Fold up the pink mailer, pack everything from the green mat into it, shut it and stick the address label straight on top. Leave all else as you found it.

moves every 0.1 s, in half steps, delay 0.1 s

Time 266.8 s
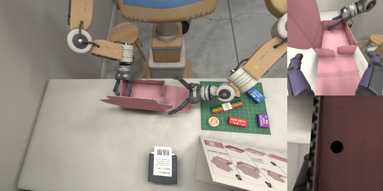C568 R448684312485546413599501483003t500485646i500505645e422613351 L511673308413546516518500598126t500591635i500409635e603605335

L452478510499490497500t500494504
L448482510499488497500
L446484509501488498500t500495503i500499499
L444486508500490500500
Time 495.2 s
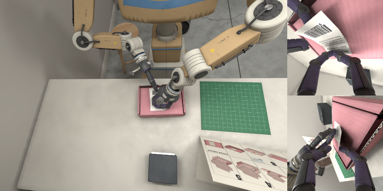C568 R494667315540540417501590544022t500481645i500520645e412632372 L494674296456588481585534459000t500501644i500492647e572589327

R503488499532500501500i500505501
R504492500530498500500i500503501
R504494500529498499500e478456475 Lt500474482
R502496501529498499500i500499500e495462472
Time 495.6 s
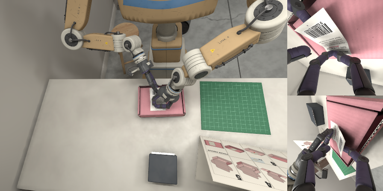C568 R494666315540555427501579561031t500479646i500527647e406624366 L495674295456588481585534459000t500501643i500492647e573589327

R499498502530500502500
R497500503531500503500i500498500
R497502503531500503500i500498499 L503504503
R498502504530500502500i500498499
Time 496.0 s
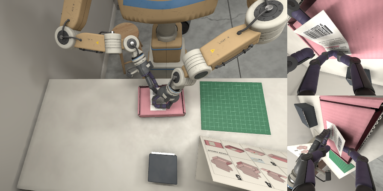C568 R494665314540568438502567575030t500479646i500526647e407618361 L495674296455588481585534459000t500501643i500492647e573589327

R499500506525500502500
R500500511519500502500i500499499
R500502511514500502500i500497500
R500500511
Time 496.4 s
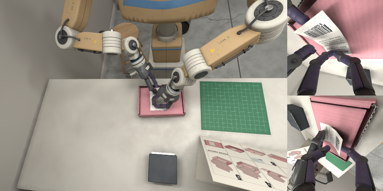C568 R494666315540577451502553585028t500479646i500523646e411614355 L494674296456588481585534459000t500501644i500492647e573589327

R502498512506500501500
R503498514
R501498513
R500498515
